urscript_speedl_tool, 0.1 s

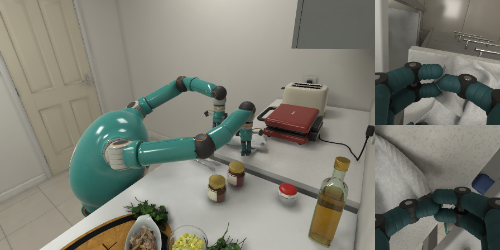R 242 585 877, 0 100 1, -7 1 -100, 0, tips 0 -7 129, 12 3 131, -12 3 131. L 134 539 991, 0 100 0, 53 0 85, 0, tips 0 9 129, 12 -3 130, -12 -3 130. Camera 614, -3 43 90, 100 7 0

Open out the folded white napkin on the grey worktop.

speedl(in_tool([0.000, 0.000, 0.000, 0.00, 0.00, 0.00]), a=5) # right
rq_move(255) # right
set_thumb([0.000, 0.000, 0.000]) # right
set_index([0.000, 0.000, 0.000]) # right
set_middle([0.000, 0.000, 0.000]) # right
speedl(in_tool([0.000, 0.000, 0.000, 0.00, 0.00, 0.00]), a=5) # left
rq_move(255) # left
set_thumb([0.000, 0.000, 0.000]) # left
set_index([0.000, 0.000, 0.000]) # left
set_middle([0.000, 0.000, 0.000]) # left
